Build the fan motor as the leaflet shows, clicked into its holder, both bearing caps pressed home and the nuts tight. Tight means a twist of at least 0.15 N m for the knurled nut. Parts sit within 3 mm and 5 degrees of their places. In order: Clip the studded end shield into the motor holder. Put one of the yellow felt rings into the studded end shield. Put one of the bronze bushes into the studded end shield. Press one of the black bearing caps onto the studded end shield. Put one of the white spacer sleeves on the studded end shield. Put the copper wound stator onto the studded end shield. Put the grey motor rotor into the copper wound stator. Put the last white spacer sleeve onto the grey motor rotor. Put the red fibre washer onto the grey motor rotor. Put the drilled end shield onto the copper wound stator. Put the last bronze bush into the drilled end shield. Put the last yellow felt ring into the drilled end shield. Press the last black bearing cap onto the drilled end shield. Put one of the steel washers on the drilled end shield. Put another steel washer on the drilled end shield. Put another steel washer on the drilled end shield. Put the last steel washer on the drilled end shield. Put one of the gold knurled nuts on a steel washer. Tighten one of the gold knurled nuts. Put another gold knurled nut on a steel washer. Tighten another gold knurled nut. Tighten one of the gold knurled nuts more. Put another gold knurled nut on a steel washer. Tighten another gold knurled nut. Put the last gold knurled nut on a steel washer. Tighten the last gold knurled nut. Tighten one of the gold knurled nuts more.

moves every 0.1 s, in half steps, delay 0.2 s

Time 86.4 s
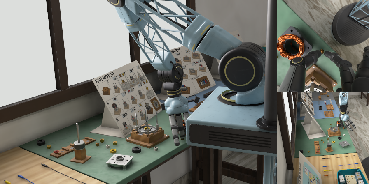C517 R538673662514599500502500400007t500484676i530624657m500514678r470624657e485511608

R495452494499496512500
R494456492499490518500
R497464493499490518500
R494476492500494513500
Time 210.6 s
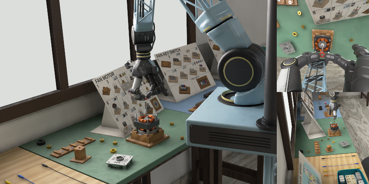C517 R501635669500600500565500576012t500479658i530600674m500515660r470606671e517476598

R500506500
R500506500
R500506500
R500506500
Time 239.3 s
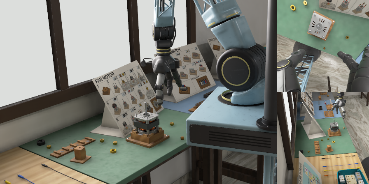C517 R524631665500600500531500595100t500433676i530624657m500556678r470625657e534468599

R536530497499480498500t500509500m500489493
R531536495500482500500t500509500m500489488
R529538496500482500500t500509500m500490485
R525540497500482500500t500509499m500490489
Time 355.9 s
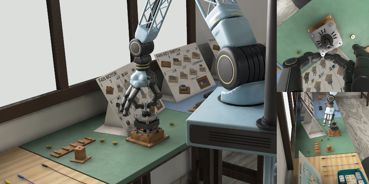C517 R500649680500600500404500472007t500483658i530600674m500514660r470600674e546484635

hold
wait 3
R499502498
R499504498
R500504500
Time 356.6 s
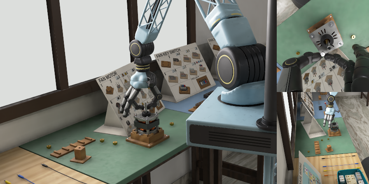C517 R500650680500600500404500472007t500483658i530600674m500514660r470600674e546484635

hold
R500502500t500503499m500497499
R500504500
R500506500
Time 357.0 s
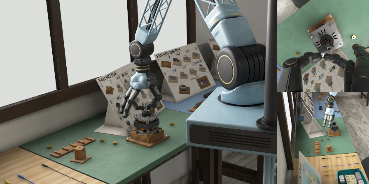C517 R500651680500600500404500472004t500485657i530600674m500512659r470600674e545485635

R500504500m500496499
R500504500
R499504498
R500504500
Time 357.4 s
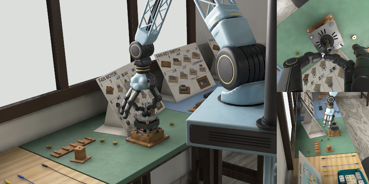C517 R500652680501600500404500472004t500485658i530600674m500512659r470600674e545486636

hold
hold
hold
Rt500502499m500498499
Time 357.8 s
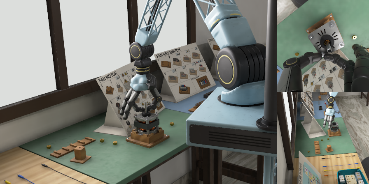C517 R500652680501600500404500472003t500485658i530600674m500512660r470600674e545486636

Rt500500499m500499500
Rt500499500m500501500
hold
Rt500498500m500502500
Rt500498500m500502500
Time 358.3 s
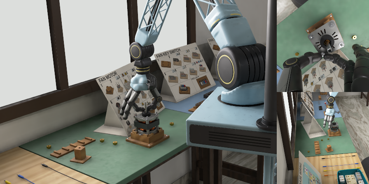C517 R500652680500600500404500472004t500485657i530600674m500512660r470600674e545486636

Rt500494500i500506497m500506500r500506497
Rt500492500i500514492m500509500r500515491
Rt500492500i500516490m500509500r500516490
Ri500515489r500515489
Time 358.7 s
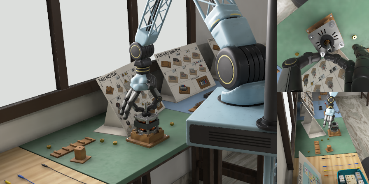C517 R500652680500600500404500472012t500481658i530604672m500516660r470604672e545486636

Ri500511491r500510492
Rr500507494
Ri500504497
Rr500502498
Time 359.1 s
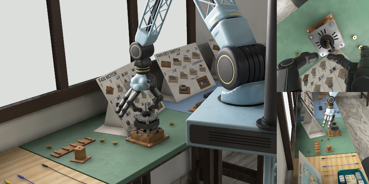C517 R500652680500600500404500472026t500475657i530622659m500524660r470622659e545486636

Ri500501499
Rr500501499
hold
R499496498i500503497
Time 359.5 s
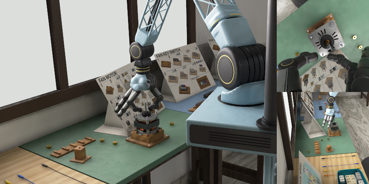C517 R500652680500600500404500472026t500474657i530624658m500524660r470624657e545486636

R499490498
R500484500
R502480499
R500478500
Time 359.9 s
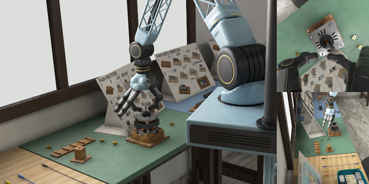C517 R500651679500600500404500472026t500474657i530622660m500524660r470624657e545485635

R500476500
R502476504
R503480503
hold
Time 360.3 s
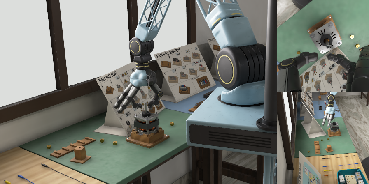C517 R500646680500600500404500472026t500474657i530622659m500524660r470624657e547482633

hold
hold
R503496501500506500500
R505492502500516500500
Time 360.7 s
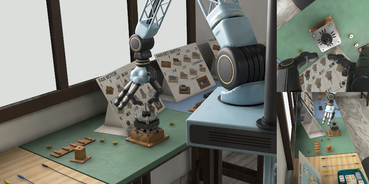C517 R500644680500600500404500472026t500474657i530622659m500524660r470624657e548481632

R511488504500526500500
R513486505500534500500
R513486505500538500500
R512486503500538500500
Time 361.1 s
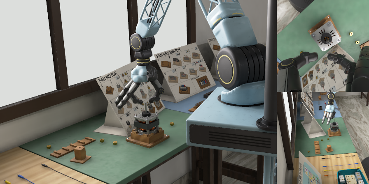C517 R502643681500600500401500486026t500474657i530622659m500524660r470624657e548480630

R515488504500536500500
R519490507500536500500
R519494509500536500500
R518498510500536500500
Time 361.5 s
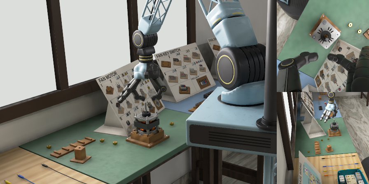C517 R505640682500600500401500514026t500474657i530622659m500524660r470624657e548478627

R515502509500536500500
R515504509500538500500
R515506509500538500500
R516506510500536500500
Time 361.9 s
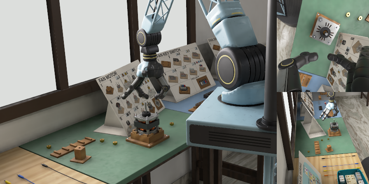C517 R508640684500600500409500541026t500474657i530622659m500524660r470624657e547477626

R514508511500536500500
R515510513501536497500
R517510512501536497500
R517510512500536500500
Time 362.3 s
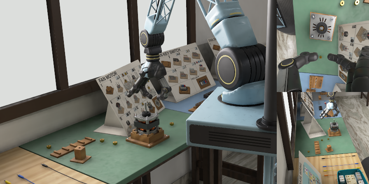C517 R512641686500600500424500565026t500474657i530622659m500524660r470624657e544479627

R519512513500536500500
R517514514500536500500
R515512513500538500500
R516510510500538500500
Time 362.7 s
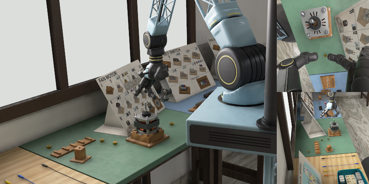C517 R516644689500600500447501585026t500474657i530622659m500524660r470624657e542480628

R518512511502536499500
R517514512502536499500
R515514513500536500500
R515514513500536500500
